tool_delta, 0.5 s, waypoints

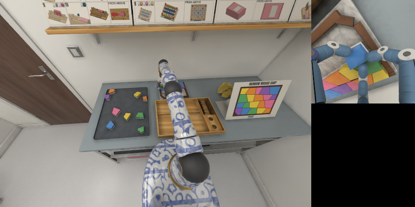R 65 687 695, 3 100 -3, -49 4 87, 28, tips 0 -31 133, 12 8 129, -18 10 131. Base. Camera 744, 0 79 61, 100 0 0

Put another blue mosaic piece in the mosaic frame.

R500501510500500500485t500505498i499499500m504493496 B500500500
